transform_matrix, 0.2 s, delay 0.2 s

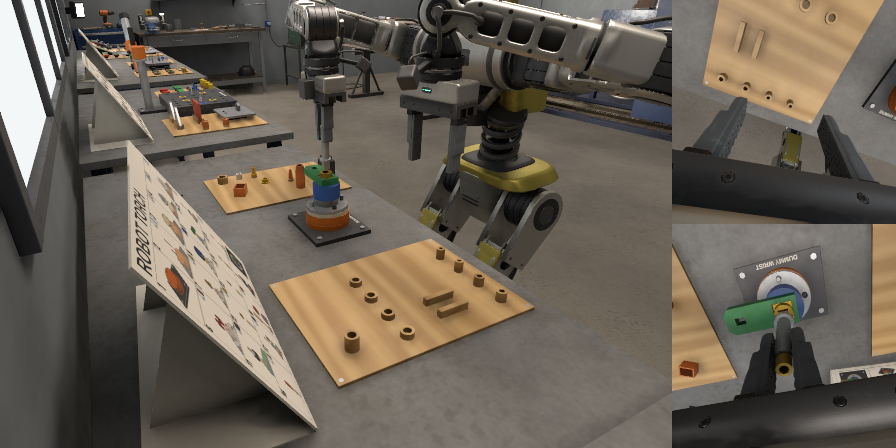R 420 -2 988, 0 0 -100, 1 100 0, 15. L 371 287 1010, 0 0 -100, 17 -99 0, 70. Base. Camera 814 836 1236, -40 -81 -44, -89 45 -2
right matrix: -1.000 0.012 -0.002 0.420 0.012 1.000 0.002 -0.002 0.002 0.002 -1.000 0.988; gripper: 0.015
left matrix: 0.985 0.170 0.001 0.371 0.170 -0.985 -0.003 0.287 0.001 0.003 -1.000 1.010; gripper: 0.070
base: 0.000 0.000 0.000

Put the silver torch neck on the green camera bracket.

right matrix: -1.000 0.012 -0.002 0.420 0.012 1.000 0.002 -0.002 0.002 0.002 -1.000 0.982; gripper: 0.000
